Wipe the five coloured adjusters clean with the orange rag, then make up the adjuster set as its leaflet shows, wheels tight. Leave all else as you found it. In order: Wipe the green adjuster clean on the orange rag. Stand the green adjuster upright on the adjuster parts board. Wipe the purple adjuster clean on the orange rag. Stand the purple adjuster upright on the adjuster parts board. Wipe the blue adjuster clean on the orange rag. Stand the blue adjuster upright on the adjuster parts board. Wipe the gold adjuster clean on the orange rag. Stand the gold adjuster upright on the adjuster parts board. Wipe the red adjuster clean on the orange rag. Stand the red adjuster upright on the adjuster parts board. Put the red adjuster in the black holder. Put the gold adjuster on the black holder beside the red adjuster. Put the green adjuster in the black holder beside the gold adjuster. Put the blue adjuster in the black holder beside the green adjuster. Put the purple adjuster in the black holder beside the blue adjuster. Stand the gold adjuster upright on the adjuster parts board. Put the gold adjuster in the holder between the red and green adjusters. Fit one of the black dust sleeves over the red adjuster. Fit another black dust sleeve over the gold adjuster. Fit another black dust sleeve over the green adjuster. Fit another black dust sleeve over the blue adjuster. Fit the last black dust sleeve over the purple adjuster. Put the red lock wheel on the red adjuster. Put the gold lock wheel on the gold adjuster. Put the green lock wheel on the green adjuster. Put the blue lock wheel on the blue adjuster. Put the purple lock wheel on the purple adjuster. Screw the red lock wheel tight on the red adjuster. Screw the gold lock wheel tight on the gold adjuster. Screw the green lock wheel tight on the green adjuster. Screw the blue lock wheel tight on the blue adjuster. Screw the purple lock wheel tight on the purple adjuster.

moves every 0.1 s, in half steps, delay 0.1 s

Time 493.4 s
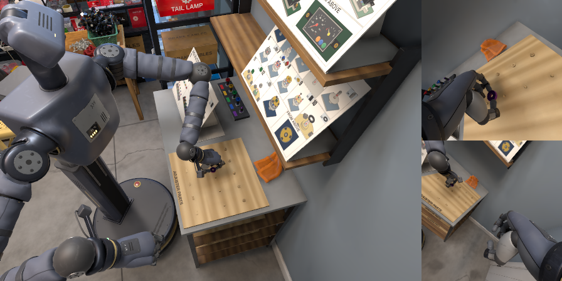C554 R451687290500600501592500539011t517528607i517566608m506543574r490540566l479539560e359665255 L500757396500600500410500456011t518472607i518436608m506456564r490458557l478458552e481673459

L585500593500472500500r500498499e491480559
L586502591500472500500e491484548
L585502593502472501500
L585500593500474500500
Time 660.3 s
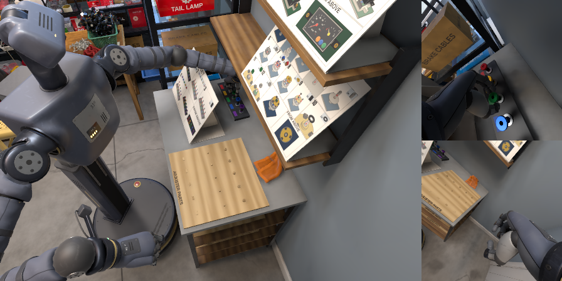C554 R451687290500600500592500538011t517528607i517566608m506543574r490540566l479539560e359666255 L526758516506599487537486408030t514475624i523431625m506430625r490460566l479461560e454686499

L500500500500514500500
L501500503500552500500i500504500m500505500
L501498503500590500500t501492498i499503499m500503498r500500499l500500499e455466554
L500498500500610500500t501484495i499506498m500506497r500500497l500500497
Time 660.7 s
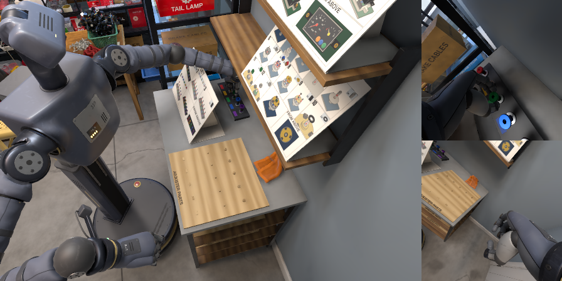C554 R451687290500600501592500539011t517528607i517566608m506543574r490540566l479539560e359665255 L526758517500599486502486401021t516471624i524435625m506435625r490460566l479461559e448683505

L501498498500614500500t501480493i499509497m500508496l501500497
L503498497500614500500t501483494r500500497
L503498497498610499500m500509497r500500497l501499497
L503498497498602499500t500485495
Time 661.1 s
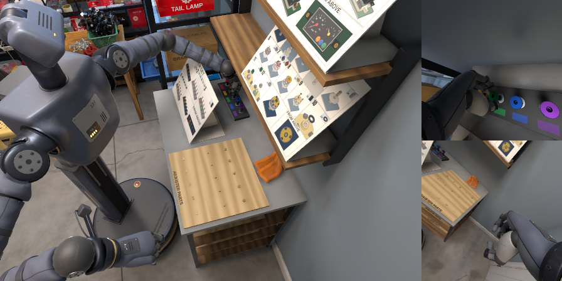C554 R451687290500600501592500539011t517528607i517566608m506543574r490540566l479539560e359665255 L526758516490599491429486431018t516468623i524435625m506435625r490460562l479461556e439673515

L501498498498592499500r500500497l500500498
L501500498500580500500t500485496m500508497r500499497l500500498
L501500498501572498500t500486496i498508498l500500498
L501498498498566499500t501487496m500507497r500499497l500499498
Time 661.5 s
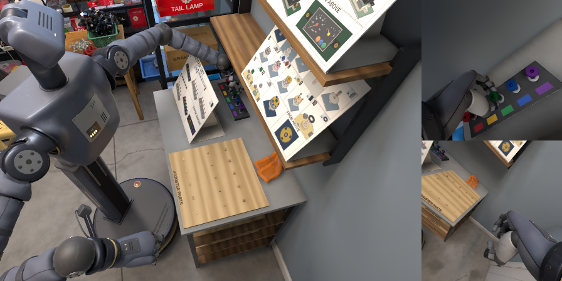C554 R451687290500600501592500538011t517528607i517566608m506543574r490540566l479539560e359665255 L526757516486599498402486484019t515469624i524436625m506435625r490459559l479460553e437670517

L500498500498566499500t501488497i499506499m500507498
L501500498500568500500t501489497m500506498r500499498l500499499
L499500497500572500500l500499499
L499500497500578500500t500491497i499505498m500505498r499499499
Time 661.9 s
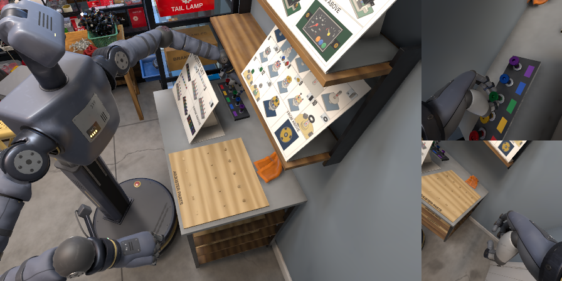C554 R451687290500600500592500538011t517528607i517566608m506543574r490540566l479539560e359665255 L526757516487599505407486533019t515469624i524436625m506435625r490458556l478459551e439674515

L498500499500586500500t500492498i499504499m500504499r499499499
L498502499500596500500
L499500497500576500500t500491498
L500500496500538500500m500505498
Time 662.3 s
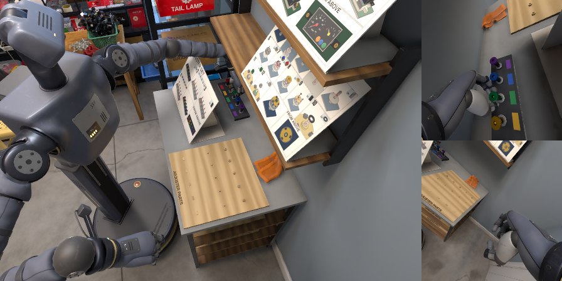C554 R451687290500600500592500538011t517528607i517566608m506543574r490540566l479539560e359665255 L526757516492599511442487580020t515470624i524435625m506435625r490457556l478459551e449682505

hold
Lt500495499i500502499m500503499
Lr500500501
Lt500495499m500502499l500500501
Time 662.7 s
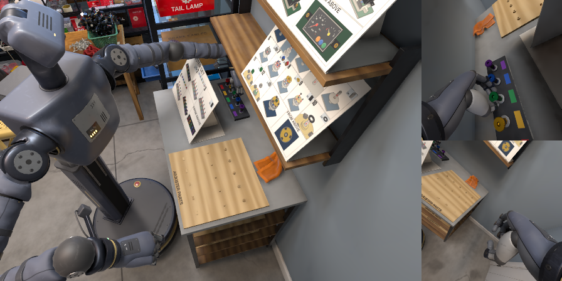C554 R451687290500600500592500539011t517528607i517566608m506543574r490540566l479539560e359665255 L525757516493599511446486583020t515470624i524435625m506435625r490457556l478459551e450683504

L500500500t500496499
L500500500500494500500t500498500i500501500m500501500
L499500502500484500500t500501500i500499500m500499500r500500499l500500499
L500496504502454501500t500502500i500498500m500498500e462478539
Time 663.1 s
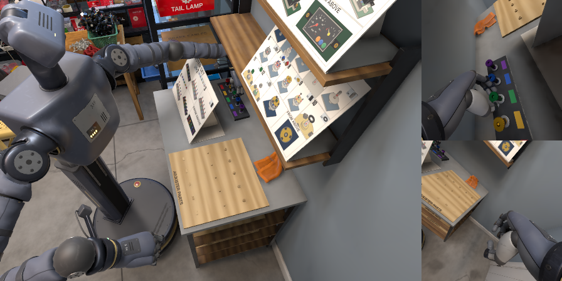C554 R451687290500600501592500538011t517528607i517566608m506543574r490540566l479539560e359665255 L526757516492599511441486580022t515471624i524435625m506434625r490458557l478459552e449682505

L501490503502422501500t500503500i500496500m500497500
L500488500500412500500m500497500
L501488498499418497500t500503500i500498500m500498500r500501502l501500501
L500492500499424497500r500501504l500500503
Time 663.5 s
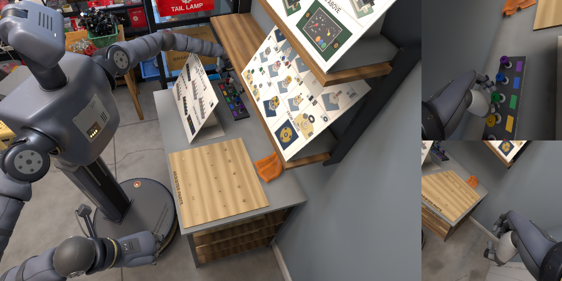C554 R451687290500600501592500539011t517528607i517566608m506543574r490540566l479539560e359666255 L526755516486599506407485535028t515474624i524431625m506431625r490458556l478459551e439673515

L500496500499428497500l501501503
L499500502498430499500r500501507l501502505
L501500503498430499500r500501505l501501503
L501500503500428500500r500501505
